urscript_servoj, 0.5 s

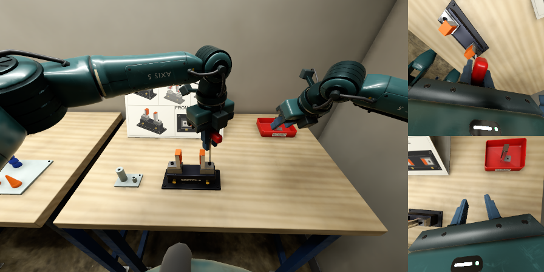R joints 98 71 -91 116 -106 70 43, 504 -306 170, 53 6 -85, 9 -100 -1, 38. L joints 102 0 -94 74 -77 90 102, 453 -73 163, -1 0 -100, 47 -89 -1, 17. Torso joints 370. Base. Head -8 39. Camera 114 -11 469, 77 -10 -63, -13 -99 0
servoj([1.7041, 1.2394, -1.5867, 2.0218, -1.8449, 1.2162, 0.7451]) # right
rq_move(167) # right
servoj([1.7857, 0.0020, -1.6429, 1.2999, -1.3352, 1.5638, 1.7731]) # left
rq_move(215) # left
set_torso([0.370])
set_base([0.000, 0.000, 0.0000])
set_head([-0.1317, 0.6810])

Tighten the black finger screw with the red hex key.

servoj([1.8117, 0.0089, -1.6957, 1.3228, -1.3004, 1.5111, 2.5572]) # left
rq_move(255) # left
set_head([-0.1344, 0.6789])
